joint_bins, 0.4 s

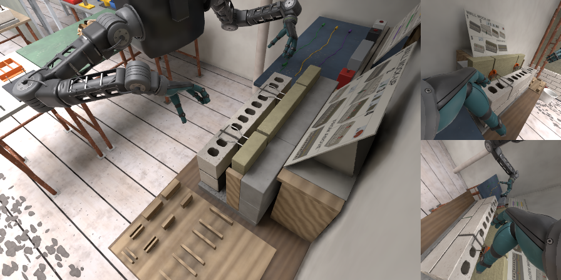R joints -3 77 3 140 98 -53 -68, 393 -200 1092, 54 13 -83, -19 98 3, 95, tips 15 -8 124, 21 102 125, 4 101 125, -12 101 122. L joints -29 34 45 122 103 -86 -5, 323 370 1040, -13 -70 -70, -96 27 -9, 96, tips 15 12 123, 21 -106 124, 4 -106 125, -13 -107 122. Torso joints 401. Base. Camera 905 -542 1672, -50 39 -78, 67 74 -6

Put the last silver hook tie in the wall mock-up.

76 97 191 140 124 109 112 251 128 128 128 128 128 128 128 128 128 128 128 128 128 128 128 128 128 128 128 255 128 128 128 128 128 128 128 128 128 128 128 128 128 128 128 128
